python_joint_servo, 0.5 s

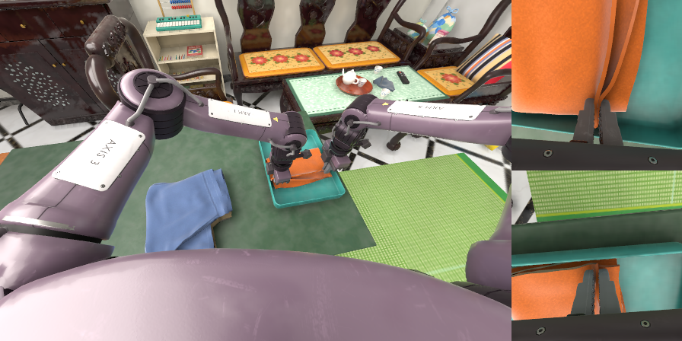R joints 100 43 -125 90 -63 7 34, 508 -270 795, -1 -1 -100, -98 -22 1, 5. L joints 93 -4 -114 80 -67 1 97, 460 -67 793, 10 2 -100, -97 -21 -10, 5. Torso joints 680. Base. Head 2 58. Camera 125 1 1377, 53 2 -85, 4 -100 0
right.servo_j([1.745, 0.750, -2.176, 1.567, -1.096, 0.128, 0.586])
right.gripper.move(0.005)
left.servo_j([1.617, -0.066, -1.987, 1.391, -1.172, 0.016, 1.686])
left.gripper.move(0.005)
torso.move(0.680)
base.move(0.000, 0.000, 0.000)
head.move(0.037, 1.004)

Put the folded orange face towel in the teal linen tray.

right.servo_j([1.772, 0.898, -2.167, 1.743, -0.999, -0.035, 0.597])
right.gripper.move(0.004)
left.servo_j([1.642, -0.078, -1.989, 1.473, -1.189, -0.096, 1.774])
left.gripper.move(0.004)
head.move(0.038, 1.004)
